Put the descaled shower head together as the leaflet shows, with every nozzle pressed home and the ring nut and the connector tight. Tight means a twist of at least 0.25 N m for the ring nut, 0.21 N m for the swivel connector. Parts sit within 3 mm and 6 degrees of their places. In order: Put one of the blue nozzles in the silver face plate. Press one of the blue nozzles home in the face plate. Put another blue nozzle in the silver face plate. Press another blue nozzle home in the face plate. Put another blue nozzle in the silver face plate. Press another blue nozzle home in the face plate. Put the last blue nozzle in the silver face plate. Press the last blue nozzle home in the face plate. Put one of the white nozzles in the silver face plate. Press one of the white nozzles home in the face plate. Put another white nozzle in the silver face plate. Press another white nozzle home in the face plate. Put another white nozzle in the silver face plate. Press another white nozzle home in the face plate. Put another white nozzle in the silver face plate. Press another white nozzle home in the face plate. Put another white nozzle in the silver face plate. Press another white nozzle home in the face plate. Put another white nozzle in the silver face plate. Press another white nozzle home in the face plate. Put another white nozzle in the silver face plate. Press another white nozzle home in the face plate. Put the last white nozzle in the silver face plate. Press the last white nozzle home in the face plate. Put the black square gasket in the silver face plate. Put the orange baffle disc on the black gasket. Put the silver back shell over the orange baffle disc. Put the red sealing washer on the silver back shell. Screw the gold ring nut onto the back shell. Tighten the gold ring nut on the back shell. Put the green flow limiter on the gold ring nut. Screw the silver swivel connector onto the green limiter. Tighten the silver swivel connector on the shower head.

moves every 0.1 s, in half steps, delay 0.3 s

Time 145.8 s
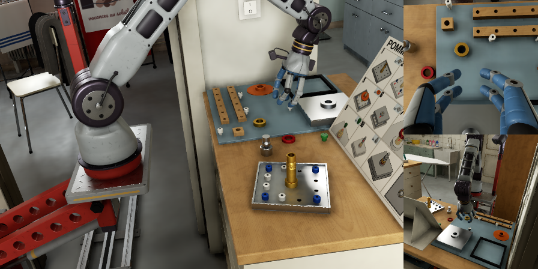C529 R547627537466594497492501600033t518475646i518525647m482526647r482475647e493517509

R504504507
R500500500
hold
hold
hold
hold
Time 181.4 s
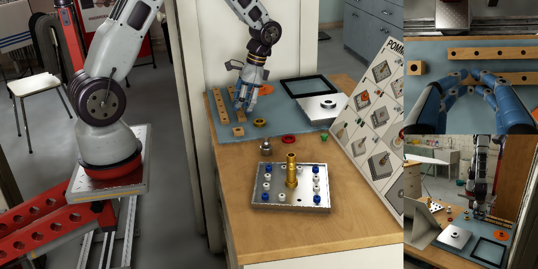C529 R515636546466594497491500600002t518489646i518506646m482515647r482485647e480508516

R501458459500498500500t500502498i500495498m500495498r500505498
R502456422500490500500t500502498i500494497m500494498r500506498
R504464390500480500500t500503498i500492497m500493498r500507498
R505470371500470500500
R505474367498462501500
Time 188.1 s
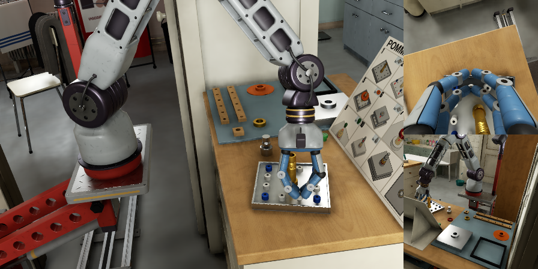C529 R537632427494594466402500518001t518491646i518508646m482507647r482492647e480503465

R499520498t500504498i500493497m500492497r500507497
R497518499t500509497i500488495m500486495r500513495
R497518499t500504499i500495498m500492498r500507498
Rm500493498
hold
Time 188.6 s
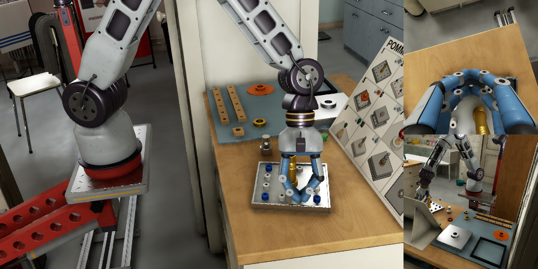C529 R537634426494594467402500518000t518493646i518506646m482507646r482494646e481504465

Rt500502498i500496498m500495498r500505498
R497508499t500489502i500509502m500508502r500492502
R497494499t500471503i500534503m500533504r500466504
R498466501t500453500i500549500m500550501r500453502
R500438504t500461498i500542498m500544498r500456498
R499414523500512500500m500525497
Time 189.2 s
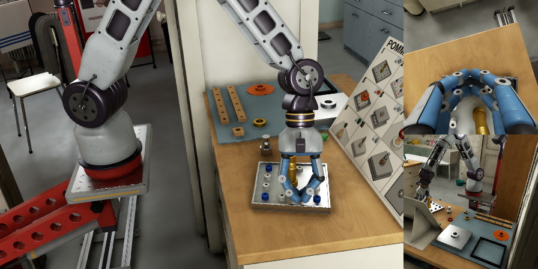C529 R537634426494594467402500518007t518487648i518510647m482508646r482492646e481504465

R496408549500526500500m500510498
R493432582500540500500i500503499r500496499
R492468610500550500500
R492496624500556500500
R492508628500562500500
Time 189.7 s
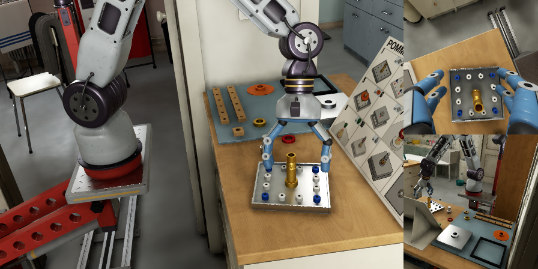C529 R536615434491594468405501530099t518443647i518557647m482557647r482443646e472498470

R499516629501568502500m500499500
R507516627501572502500
R518516626501576502500
R526516624502578499500
R534518622502578499500
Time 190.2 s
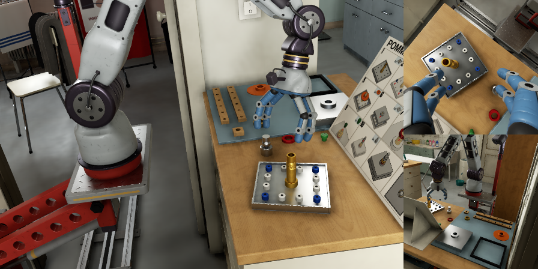C529 R534615467475594477435501576099t518442647i518558646m482558647r482442646e474498481

R537516618502578499500
R540518617502578499500
R542516616502578499500
R543516617502578499500
R544516619502578499500
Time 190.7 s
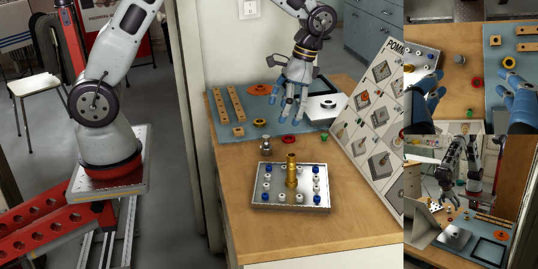C529 R541618500466594499500501600099t518442647i518558646m482557647r482442646e485505490

R546518618502578499500
R548516619502576499500
R548516619504572498500
R548518619501568497500
R550518618501564497500
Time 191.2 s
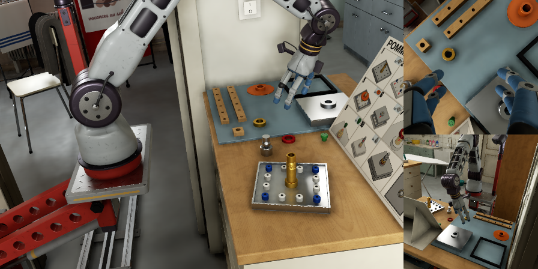C529 R553622532474594521565501576099t518442647i518558646m482557647r482442646e491512499

R551516620501560497500
R551516620502554499500
R548518619502546499500
R543518608501532497500
R538518595501516497500
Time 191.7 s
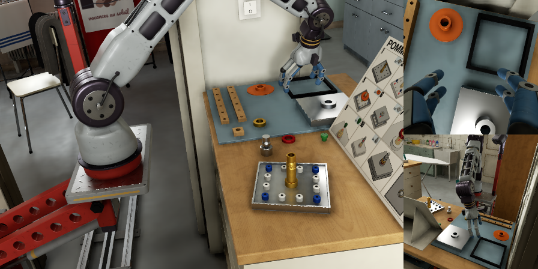C529 R566626564490594532596501527099t518442647i518558646m482557647r482442646e495520512

R530520575
R521522554
R510512528
R505506509
hold
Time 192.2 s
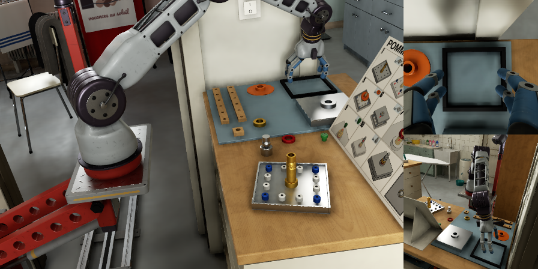C529 R576630589496594533600501509099t518442647i518558646m482557647r482442646e501534526

R502500499502502499500
hold
hold
hold
R502518504
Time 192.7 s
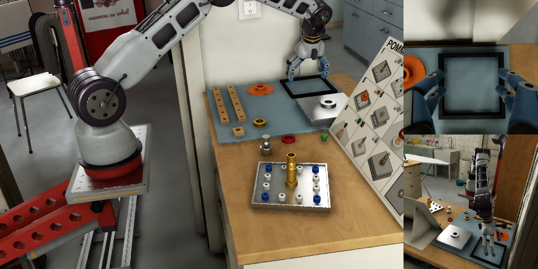C529 R577631592497594534600500508099t518442647i518558646m482557647r482442646e502537528

R501534506
R501534506
R501520502
R502514499
R500506500
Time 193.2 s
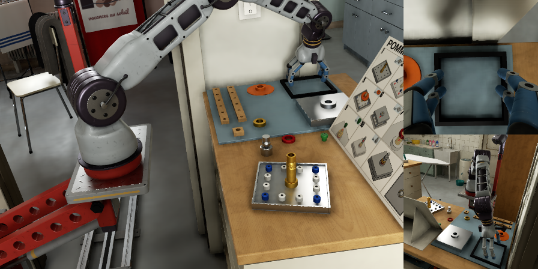C529 R577636593497594534600500508099t518442647i518558646m482557647r482442646e503539528

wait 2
Rt500497500i500503500m500504500r500497500
R500500500t500493500i500507500m500509500r500492500
Rt500494500i500506500m500510500r500491500
R500502500m500508499r500495500
hold
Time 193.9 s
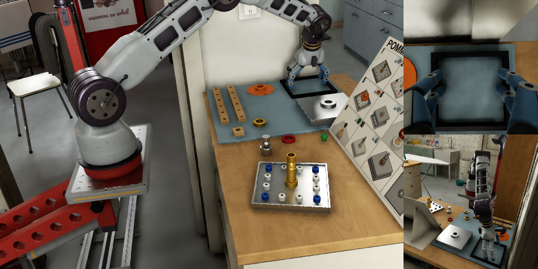C529 R577638593498594534600500508103t518441647i518559647m482559647r482441646e503541529

Rr500496499
Rm500508498r500495499
hold
Rm500509497
Rr500494498
hold
Rm500510497r500493498
Rr500492498
R500498500
R499488498m500511497r500491498
R498462492
R496440479m500511496r500490497
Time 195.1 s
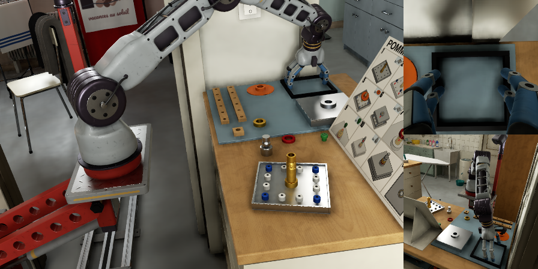C529 R577638593497594534600500508112t518436647i518564647m482562647r482438647e503541529

R485434445500502500500r500489497
R473442408m500511496
R467458384500504500500r500488496
R464478374498506501500m500512497r500487496
R462486371498508501500
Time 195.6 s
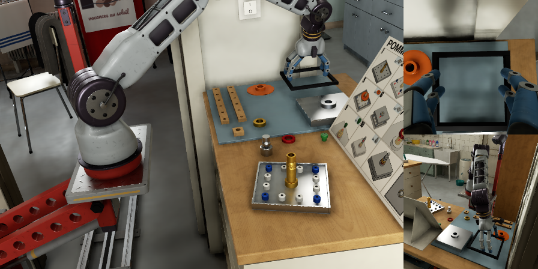C529 R575626584498594535600500507112t518436647i518564647m482563647r482439648e500532524

R462486371498508501500r500486496
R462486371498508501500
R462488371499508503500r500485495
R461488369499508503500m500513496
R462486371498508501500r500485495
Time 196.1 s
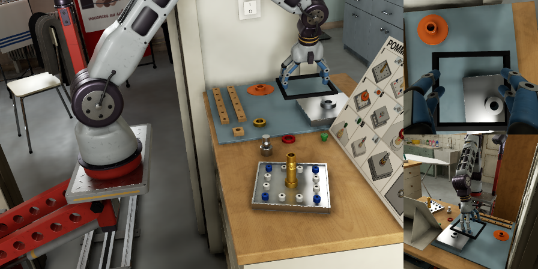C529 R565620550500594534600499501112t518436647i518564647m482563647r482439647e490512506

R462486371500510500500m500514495r500484495
R464488370500510500500
R464486370498508501500m500515495
R462486371498508501500r500484495
R464488370498508501500m500516495r500483494
